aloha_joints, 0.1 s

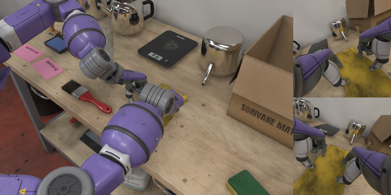R joints 119 12 -86 70 -89 52 -163, 603 117 927, -17 20 -97, 72 69 2, 23, tips 15 20 124, 15 73 125, 6 44 74, -10 40 66. L joints 138 49 -110 122 55 -84 125, 542 182 926, 18 -17 -97, -73 -68 -2, 23, tips 15 -20 125, 15 -74 125, 6 -43 74, -10 -41 66. Torso joints 349. Camera 515 -460 1572, 5 71 -70, 100 -8 -1
[2.415, 0.859, -1.924, 2.132, 0.955, -1.471, 2.180, 0.24, 0.015, -0.020, 0.125, 0.015, -0.074, 0.125, 0.006, -0.043, 0.074, -0.010, -0.041, 0.066, 2.083, 0.215, -1.503, 1.218, -1.560, 0.907, -2.848, 0.24, 0.015, 0.020, 0.124, 0.015, 0.073, 0.125, 0.006, 0.044, 0.074, -0.010, 0.040, 0.066, 0.349]

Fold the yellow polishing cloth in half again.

[2.413, 0.859, -1.925, 2.132, 0.952, -1.471, 2.182, 0.25, 0.015, -0.020, 0.125, 0.016, -0.074, 0.125, 0.006, -0.043, 0.074, -0.010, -0.041, 0.066, 2.080, 0.213, -1.503, 1.211, -1.558, 0.907, -2.854, 0.24, 0.015, 0.020, 0.124, 0.014, 0.073, 0.125, 0.006, 0.044, 0.074, -0.009, 0.040, 0.066, 0.349]
